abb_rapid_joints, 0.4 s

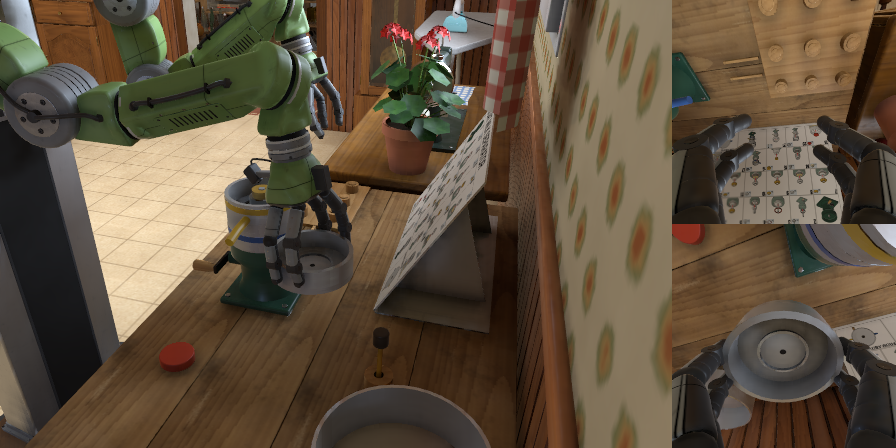R joints -19 25 11 69 137 115 77, 612 -34 155, 21 -2 -98, 11 99 1, 109, tips 19 -63 148, 18 62 147, -18 60 148, -18 -62 147. L joints 28 6 -9 131 65 -142 -58, 438 342 206, 34 0 -94, 0 100 0, 69, tips 19 43 146, 18 -43 146, -18 -43 146, -18 42 146. Torso joints 785. Base. Camera 924 -623 574, -37 79 -48, 90 43 1
T_ROB_R: MoveAbsJ [-19.3,25.2,11.2,68.7,136.9,114.9,76.8], vmax, fine, tool0;
T_ROB_R: g_MoveTo 109.1;
T_ROB_R: Set_thumb [19.1,-63.3,147.7];
T_ROB_R: Set_index [18.4,61.8,147.0];
T_ROB_R: Set_middle [-18.4,59.6,147.7];
T_ROB_R: Set_ring [-18.4,-62.1,147.1];
T_ROB_L: MoveAbsJ [28.0,5.8,-9.2,131.1,64.9,-141.5,-58.4], vmax, fine, tool0;
T_ROB_L: g_MoveTo 69.4;
T_ROB_L: Set_thumb [18.6,42.6,146.1];
T_ROB_L: Set_index [18.4,-42.8,146.3];
T_ROB_L: Set_middle [-18.4,-42.8,146.3];
T_ROB_L: Set_ring [-18.4,42.4,146.3];
Set_torso [784.5];
Set_base [0.0,0.0,0.0];

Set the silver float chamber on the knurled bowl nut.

T_ROB_R: MoveAbsJ [-23.7,18.5,25.0,76.2,119.6,140.4,63.3], vmax, fine, tool0;
T_ROB_R: g_MoveTo 94.2;
T_ROB_R: Set_thumb [18.5,-46.9,149.8];
T_ROB_R: Set_index [18.4,31.8,148.0];
T_ROB_R: Set_middle [-18.4,33.7,148.5];
T_ROB_R: Set_ring [-18.4,-32.7,148.5];
T_ROB_L: MoveAbsJ [28.1,5.7,-9.2,131.2,65.0,-141.5,-58.4], vmax, fine, tool0;
T_ROB_L: g_MoveTo 70.1;
T_ROB_L: Set_thumb [18.6,42.8,146.1];
T_ROB_L: Set_index [18.4,-43.4,146.3];
T_ROB_L: Set_middle [-18.4,-43.1,146.3];
T_ROB_L: Set_ring [-18.4,42.7,146.3];
Set_base [0.0,0.3,0.0];
